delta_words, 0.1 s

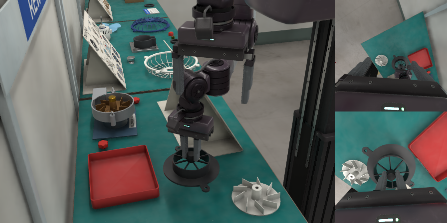R 39 603 802, 0 100 0, -90 0 43, 22. L 68 306 594, 0 100 0, -94 0 34, 110. Base. Camera 1514, -2 50 86, 100 4 0

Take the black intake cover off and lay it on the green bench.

R right 10 down 44 near 8 ccw 1 close 22 L right 0 B500500500
